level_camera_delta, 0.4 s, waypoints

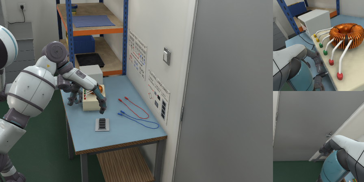R -179 671 1089, 0 100 0, 97 0 -24, 119, tips 21 -14 152, 30 130 154, 6 130 154. L -369 1137 1881, 26 97 -4, 11 -7 -99, 0, tips 26 -42 134, 37 -68 137, 9 -56 79. Base. Camera 1974, 2 48 88, 100 -4 0

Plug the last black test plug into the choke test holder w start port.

R499499499500500500500t500500500m500500500 L501499497500501500500t501487494i494516489m500500499 B500500499
